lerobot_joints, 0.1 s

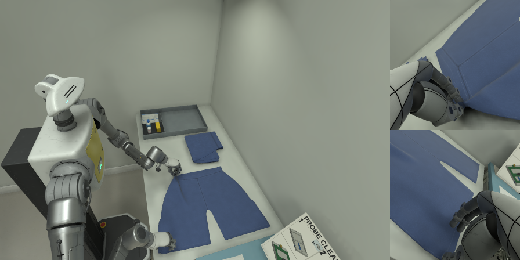R joints 1 66 -67 130 -18 -61 89, 359 -286 45, 1 1 -100, 100 1 1, 45, tips 14 20 134, 25 82 136, 7 82 136, -12 82 131. L joints 9 27 -51 117 -9 -81 59, 488 125 54, 1 1 -100, -100 0 -1, 0, tips 18 -48 134, 25 -64 135, 7 -62 135, -11 -59 131. Torso joints 851. Base. Camera 344 -708 1159, 23 73 -65, 97 -25 6
{"right_j1.pos": 0.9, "right_j2.pos": 66.3, "right_j3.pos": -66.9, "right_j4.pos": 130.5, "right_j5.pos": -17.7, "right_j6.pos": -60.6, "right_j7.pos": 89.1, "right_grip.pos": 43, "right_thumb_x.pos": 13.6, "right_thumb_y.pos": 20.3, "right_thumb_z.pos": 133.8, "right_index_x.pos": 24.8, "right_index_y.pos": 81.7, "right_index_z.pos": 135.8, "right_middle_x.pos": 6.5, "right_middle_y.pos": 81.6, "right_middle_z.pos": 135.5, "right_ring_x.pos": -11.7, "right_ring_y.pos": 81.9, "right_ring_z.pos": 131.2, "left_j1.pos": 9.1, "left_j2.pos": 26.6, "left_j3.pos": -51.1, "left_j4.pos": 117.0, "left_j5.pos": -8.6, "left_j6.pos": -80.7, "left_j7.pos": 59.3, "left_grip.pos": 0, "left_thumb_x.pos": 18.1, "left_thumb_y.pos": -47.8, "left_thumb_z.pos": 133.6, "left_index_x.pos": 24.6, "left_index_y.pos": -64.1, "left_index_z.pos": 135.1, "left_middle_x.pos": 6.9, "left_middle_y.pos": -61.7, "left_middle_z.pos": 134.8, "left_ring_x.pos": -11.0, "left_ring_y.pos": -58.7, "left_ring_z.pos": 131.3, "t1.pos": 851.1, "forward.pos": 0.0, "left.pos": 0.0, "turn_left.pos": 0.0}

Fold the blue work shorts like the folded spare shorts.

{"right_j1.pos": -0.1, "right_j2.pos": 64.6, "right_j3.pos": -67.1, "right_j4.pos": 128.6, "right_j5.pos": -19.2, "right_j6.pos": -60.3, "right_j7.pos": 89.6, "right_grip.pos": 44, "right_thumb_x.pos": 14.0, "right_thumb_y.pos": 19.6, "right_thumb_z.pos": 134.6, "right_index_x.pos": 24.8, "right_index_y.pos": 81.8, "right_index_z.pos": 135.7, "right_middle_x.pos": 6.5, "right_middle_y.pos": 81.9, "right_middle_z.pos": 135.5, "right_ring_x.pos": -11.7, "right_ring_y.pos": 82.2, "right_ring_z.pos": 131.2, "left_j1.pos": 9.1, "left_j2.pos": 26.5, "left_j3.pos": -51.1, "left_j4.pos": 116.9, "left_j5.pos": -8.6, "left_j6.pos": -80.7, "left_j7.pos": 59.3, "left_grip.pos": 0, "left_thumb_x.pos": 20.0, "left_thumb_y.pos": -70.0, "left_thumb_z.pos": 122.7, "left_index_x.pos": 22.7, "left_index_y.pos": -50.8, "left_index_z.pos": 130.0, "left_middle_x.pos": 6.0, "left_middle_y.pos": -55.9, "left_middle_z.pos": 132.6, "left_ring_x.pos": -11.0, "left_ring_y.pos": -58.7, "left_ring_z.pos": 131.3, "t1.pos": 851.1, "forward.pos": 0.0, "left.pos": -0.1, "turn_left.pos": 0.0}
